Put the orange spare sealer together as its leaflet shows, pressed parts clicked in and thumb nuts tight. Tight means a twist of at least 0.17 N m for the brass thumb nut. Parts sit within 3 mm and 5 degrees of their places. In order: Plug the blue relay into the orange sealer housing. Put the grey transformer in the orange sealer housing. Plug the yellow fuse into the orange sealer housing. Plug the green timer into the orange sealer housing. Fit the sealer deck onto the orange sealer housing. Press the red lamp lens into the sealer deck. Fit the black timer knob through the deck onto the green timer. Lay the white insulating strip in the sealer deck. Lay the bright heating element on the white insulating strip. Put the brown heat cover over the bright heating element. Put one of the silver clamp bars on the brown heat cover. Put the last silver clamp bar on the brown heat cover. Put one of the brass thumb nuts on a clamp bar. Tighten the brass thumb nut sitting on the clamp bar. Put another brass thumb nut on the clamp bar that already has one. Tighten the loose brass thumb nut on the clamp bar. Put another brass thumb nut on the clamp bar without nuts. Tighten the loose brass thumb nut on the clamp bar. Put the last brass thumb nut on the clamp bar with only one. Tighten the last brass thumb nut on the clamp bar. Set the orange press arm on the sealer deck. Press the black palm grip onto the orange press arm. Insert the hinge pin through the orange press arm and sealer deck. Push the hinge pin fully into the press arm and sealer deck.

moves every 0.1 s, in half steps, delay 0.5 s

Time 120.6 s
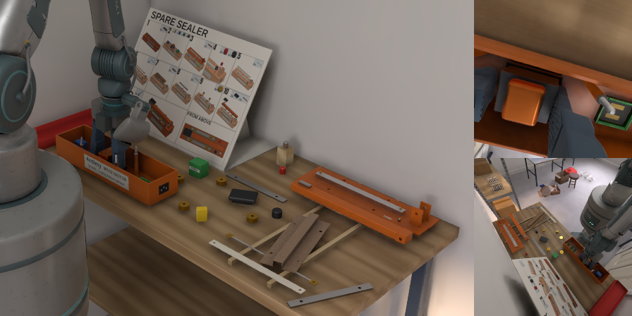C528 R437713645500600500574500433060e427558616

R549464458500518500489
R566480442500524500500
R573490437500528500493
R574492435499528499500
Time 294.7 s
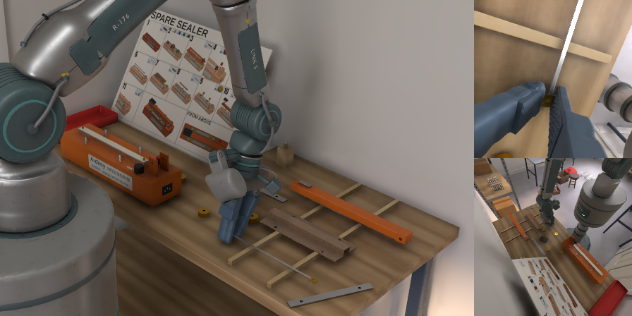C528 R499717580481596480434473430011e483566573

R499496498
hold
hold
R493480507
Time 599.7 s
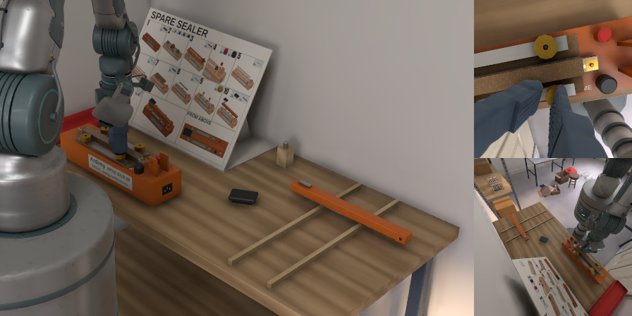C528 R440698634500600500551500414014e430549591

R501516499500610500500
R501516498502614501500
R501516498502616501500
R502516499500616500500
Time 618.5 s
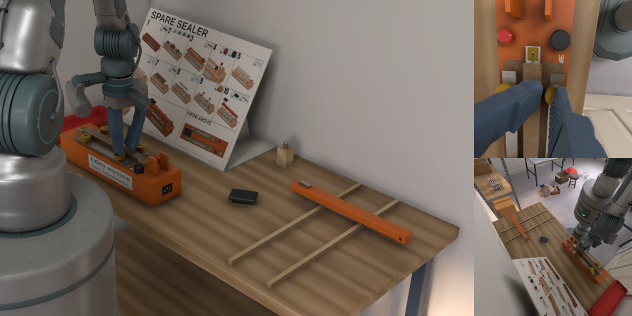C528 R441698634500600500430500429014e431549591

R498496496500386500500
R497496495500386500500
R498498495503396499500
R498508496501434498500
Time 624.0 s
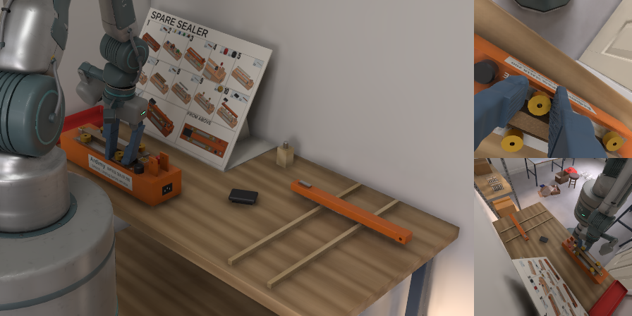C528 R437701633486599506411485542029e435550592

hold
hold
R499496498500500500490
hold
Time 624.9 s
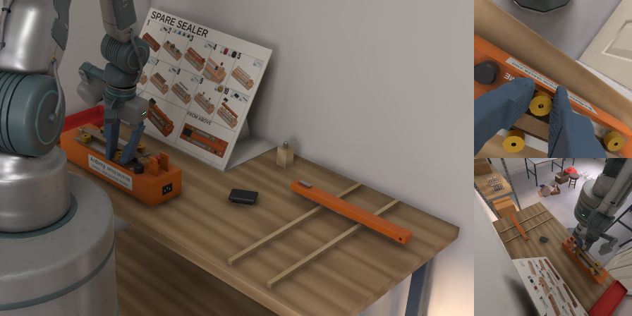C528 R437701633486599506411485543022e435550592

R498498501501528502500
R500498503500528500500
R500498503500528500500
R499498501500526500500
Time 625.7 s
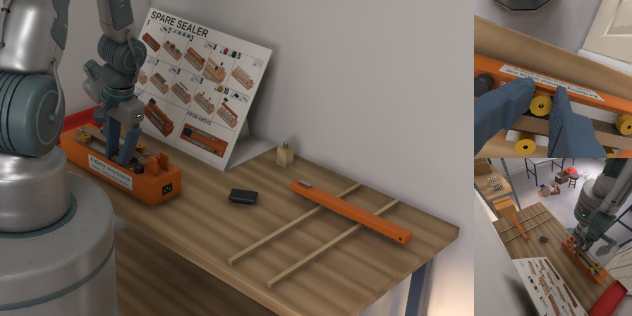C528 R437701634489599510427485567021e434550591

hold
hold
hold
hold
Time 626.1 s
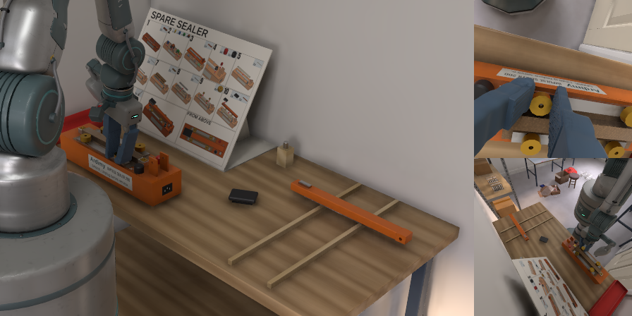C528 R437701634490599511432485571021e434550591

hold
hold
hold
hold
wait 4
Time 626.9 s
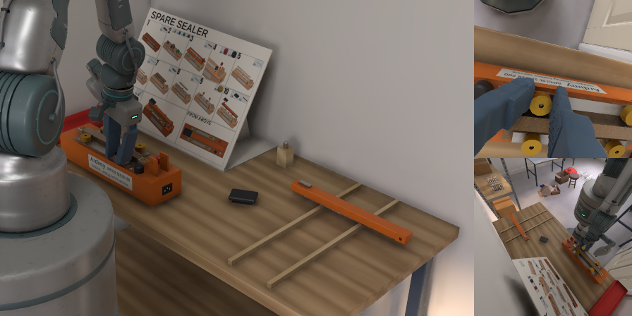C528 R437701634490599511433485572021e434550591

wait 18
R498498499500508500500
R500498500500516500500
R499498502500522500500
R499498502500522500500
R500498500500516500500
hold
hold
R498498499
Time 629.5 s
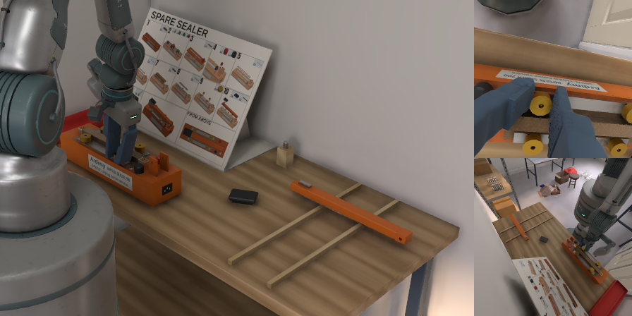C528 R437701635490599512437485576022e433550591

hold
hold
hold
hold
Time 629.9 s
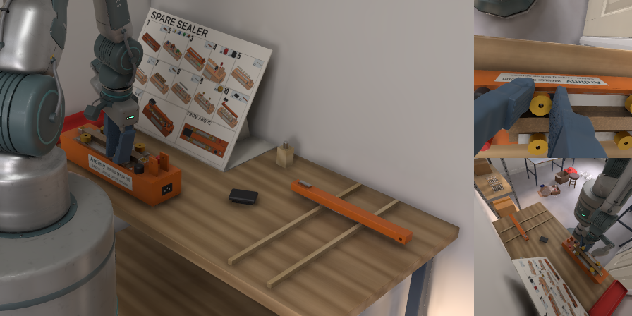C528 R437701635492599512443485581022e433550591

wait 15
R498498499502502501515
R498498499502502501505
hold
R499498497500500500500
hold
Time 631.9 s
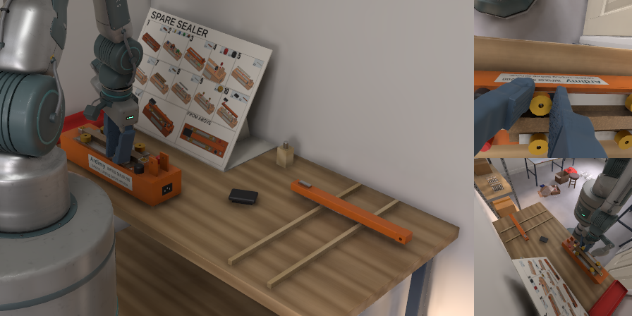C528 R437701635492599512444485581022e433550591

hold
hold
hold
R501490498
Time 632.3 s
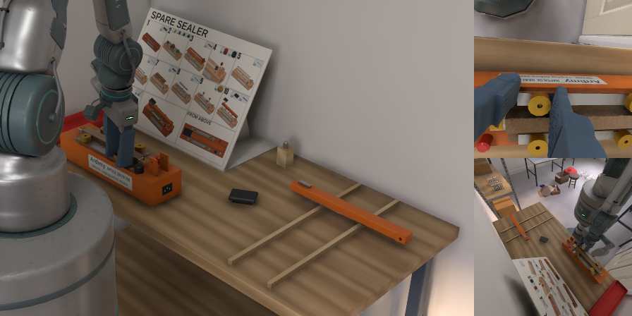C528 R437701635491599513444485582027e433550591

R501480498
R502470497
R505464496497502498505
R519456495491508495500
R539452492484514491503
R561456486483522490500
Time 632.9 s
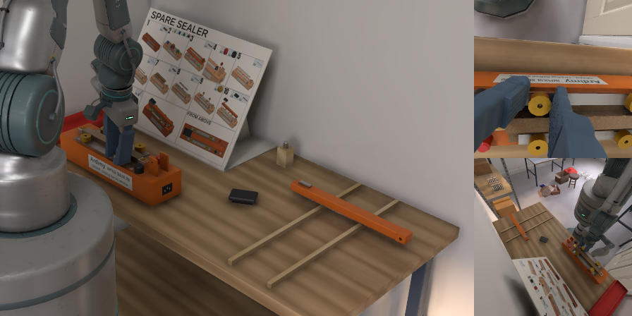C528 R437700635491599513444485582027e433549590

R576466482484526491500
R587480480491528495500
R593494477497528496500
R596502473499530497500
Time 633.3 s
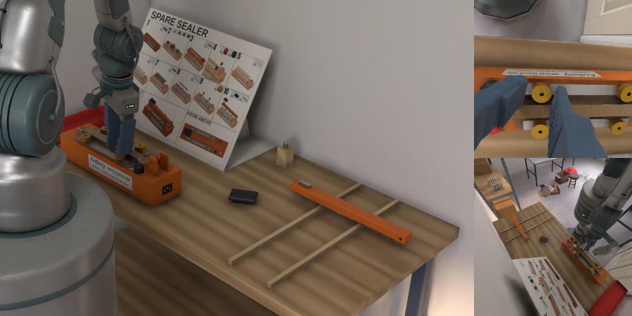C528 R440693635494599509447489584032e432544585

R599502474499530497506
R599502476500530500500
R596504476500528500503
R596504477500528498500
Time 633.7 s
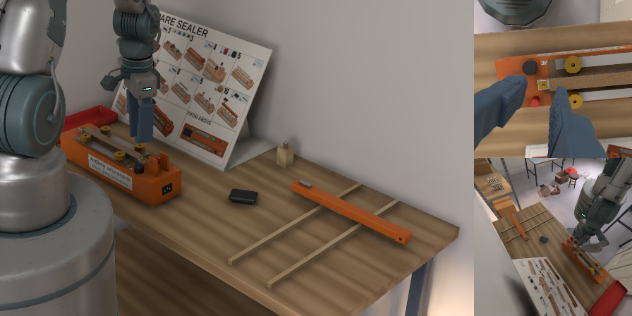C528 R456687632499600501463499593030e439543582

R596502479500530498500
R596504476500530498500
R597504477500530498500
R597504478500530498500
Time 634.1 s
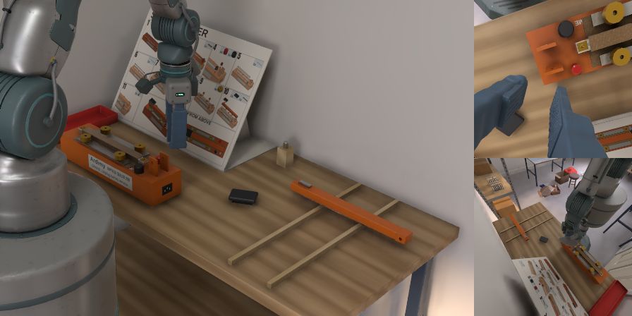C528 R473688627499600500481499598032e447545580

R597502478500530498503
R596504477500530498500
R596502478500528498500
R596502478500528498500
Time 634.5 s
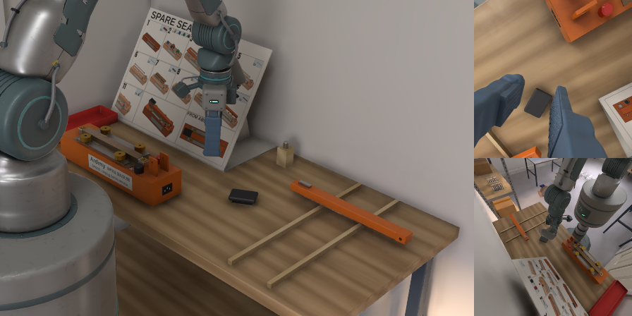C528 R493689623499600501502499600033e458549578

R596502477499530498500
R596502476499530498500
R595502479499528498500
R592508480499528498505
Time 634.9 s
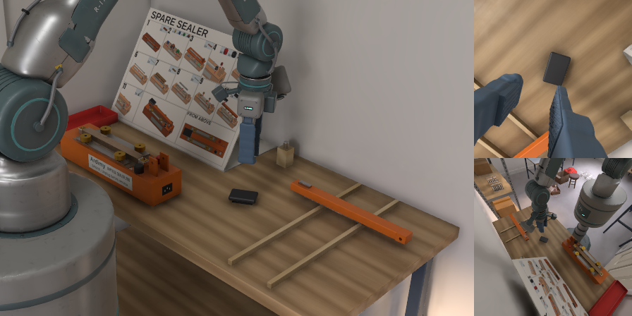C528 R516691618499600501526500596036e471555574

R584514479500526500500
R570524480502520499500
R558530485501516497497
R545536487500514497500
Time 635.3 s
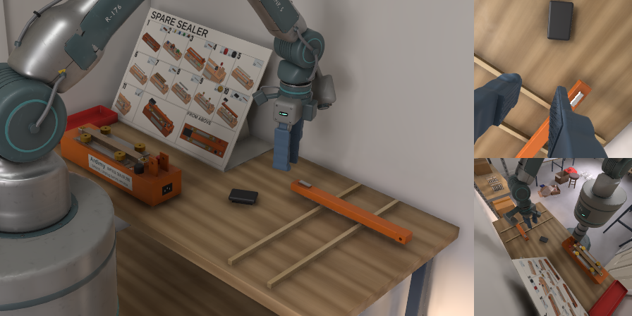C528 R534691614499600500544500590036e479561572

R541536491500512497500
R540538488500510497500
R539536488499510498500
R532528491500508500500
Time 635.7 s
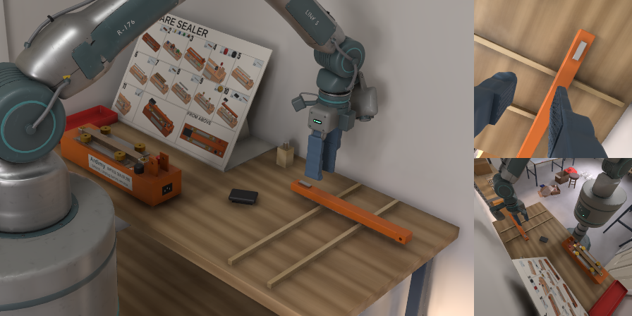C528 R553695610499600500560500580041e491573570

R520518495501506499500
R509508497
hold
hold
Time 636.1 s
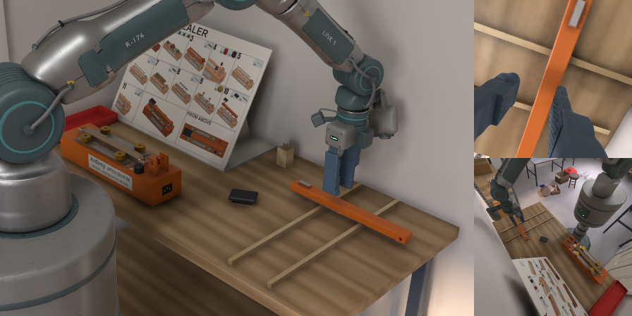C528 R562704608499600500567500574038e497583570

hold
hold
hold
R496496501
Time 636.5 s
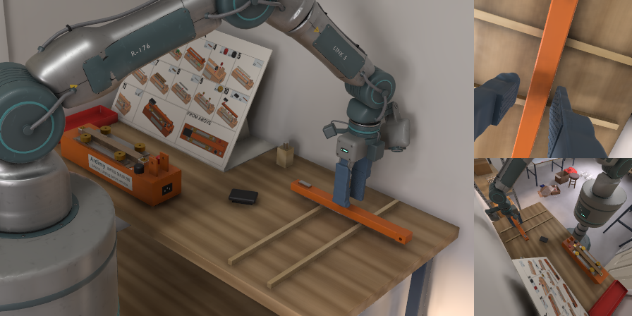C528 R566708607499600500570500572038e499587569

hold
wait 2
R496504499
R496512499500500500503
R496522499500500500503
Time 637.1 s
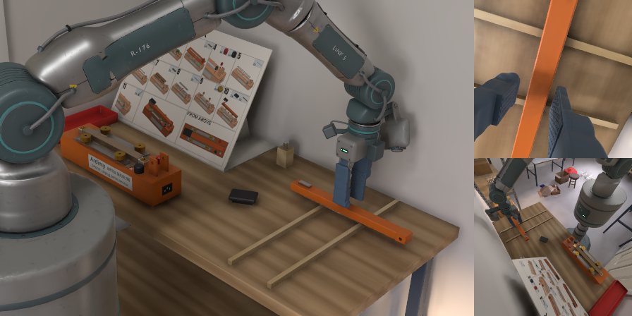C528 R566707607500600500569500572038e498587569

R496524499500500500495
R494524497
R494518497
R494514497
R496508499
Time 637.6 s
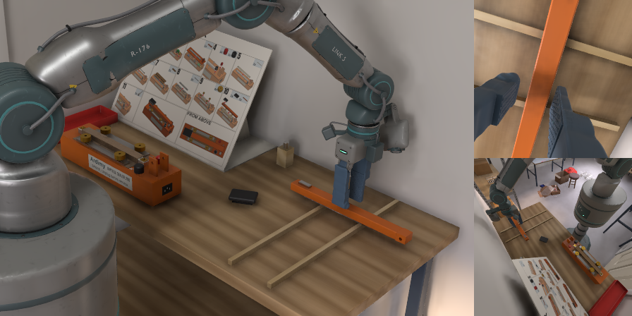C528 R566709607500600500569500572038e499587569

hold
R499498499500500500503
R499498499500500500483
hold
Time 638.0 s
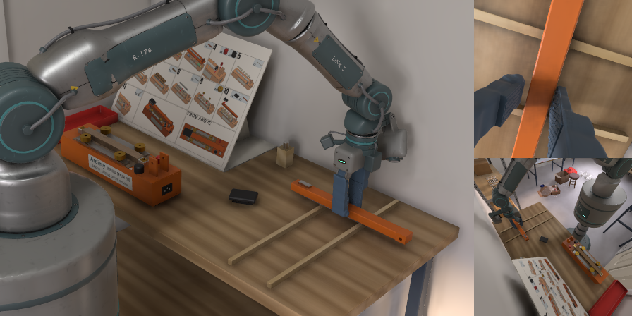C528 R565714606499600500569500572033e500591570

hold
hold
hold
hold
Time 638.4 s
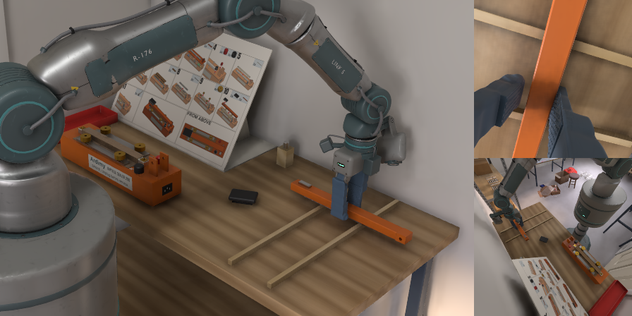C528 R565715606499600500569500572035e500591570

R497496500
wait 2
R497488500
R497478500
R494466500
R489456500
R470444501
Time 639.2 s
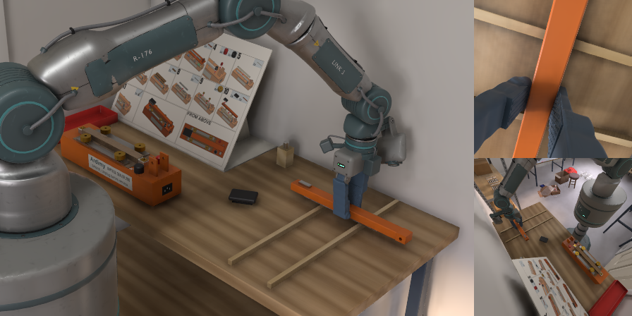C528 R565716606499600500569500572025e500591570

R446440502
R426438502
R418438502
R415444505
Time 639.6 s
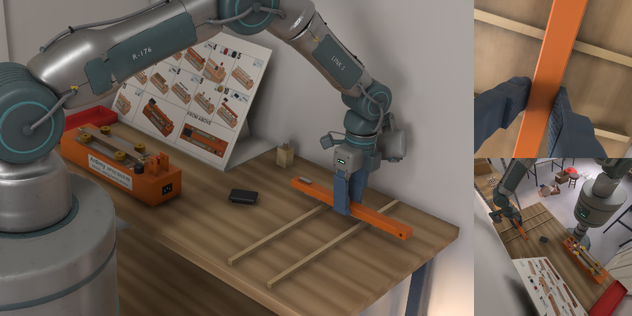C528 R565712606500600500569500572025e498587569

R414452509499500501500
R411466517
R408476526
R406486530
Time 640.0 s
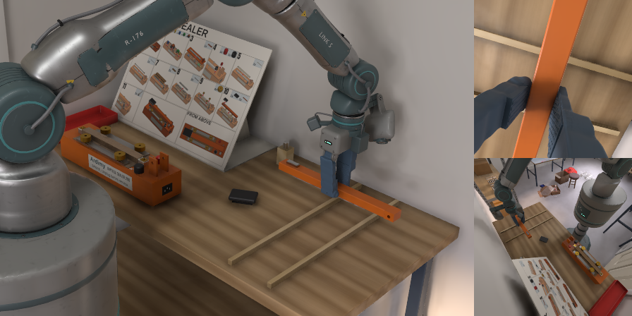C528 R554700607500600501570499572025e490571569

R405488531
R405490531
R406490533
R408492531
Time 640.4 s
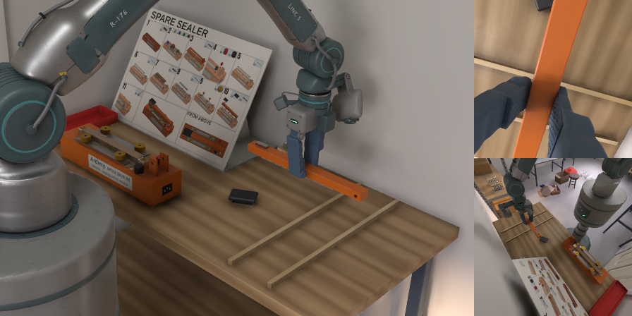C528 R536692609501600500570499572025e479559570

R408492531
R406492530
R406492530
R406492530501498501500
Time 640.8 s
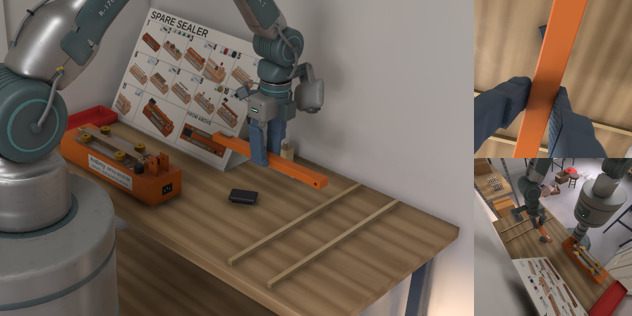C528 R519690615500600500570500572025e471554573

R409490530
R409490530
R407490531
R407490531
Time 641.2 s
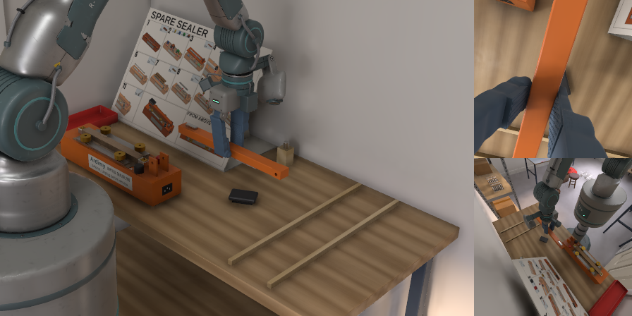C528 R498689623500600500570500572025e458549578

R409492529
R412494529
R419498531
R430502531
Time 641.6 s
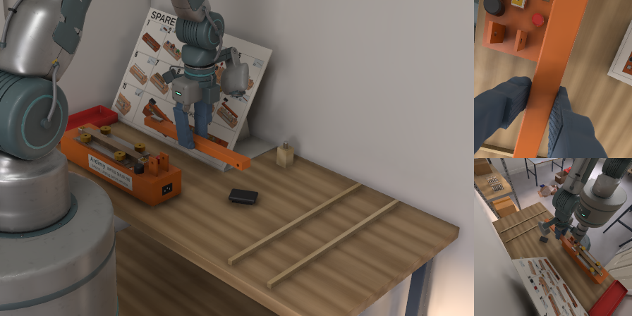C528 R479688629501600500569499572025e448546581

R439508531
R448510530
R455510529
R460510527
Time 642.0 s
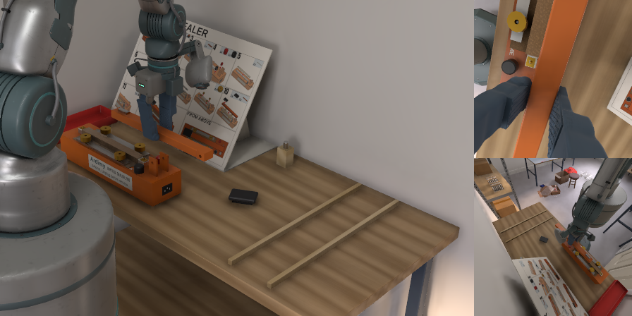C528 R460687636501600500569499572025e438545585

R463510525
R470510518
R478504512
R490500504
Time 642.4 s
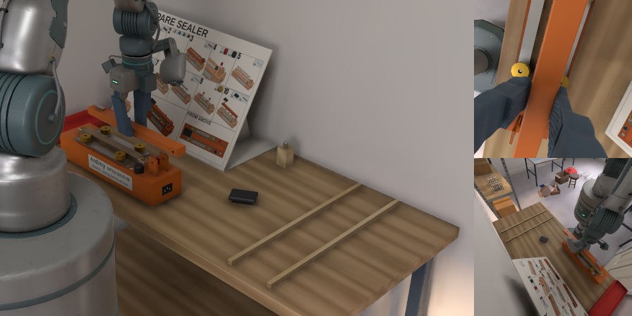C528 R448690643500600500569500572025e433548590

hold
hold
hold
hold
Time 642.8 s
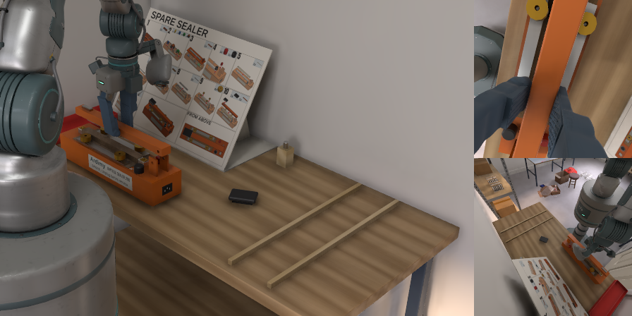C528 R441693648500600500569500572025e429551593

hold
hold
R500496494
hold
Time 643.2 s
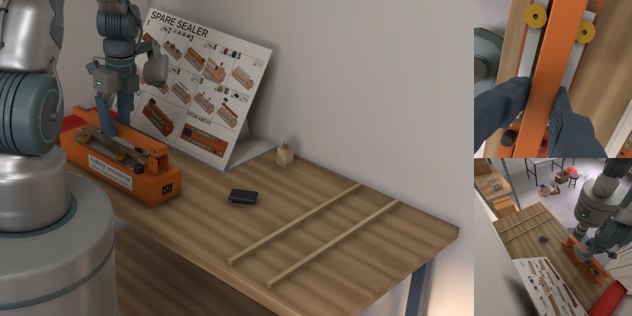C528 R440693648500600500569500572025e429551593

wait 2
R499498499
R497500500
R496502501
R497504500
R499506499
R500506497
